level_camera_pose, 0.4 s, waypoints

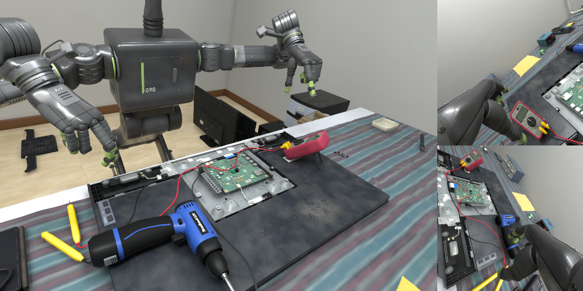R -231 288 405, 0 100 0, 95 0 -30, 69, tips 15 7 125, 23 94 126, 6 89 125, -10 40 65, -21 39 59. L 263 226 709, 10 97 -24, -39 26 89, 69, tips 15 12 123, 15 -101 125, 6 -43 74, -10 -40 66, -21 -39 60. Camera 477, 4 53 85, 100 -8 0
R442572351500600500595500470069t500500500i500500500m500500500r500500500l500500500 L566556427510597476461526589069t500500500i500500500m500500500r500500500l500500500

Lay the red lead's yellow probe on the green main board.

R438578348500600500600500493049t501517498i500489500m500489499r500501499l500501499 L566556427510597476461526589070t500501499i500496498r500500499
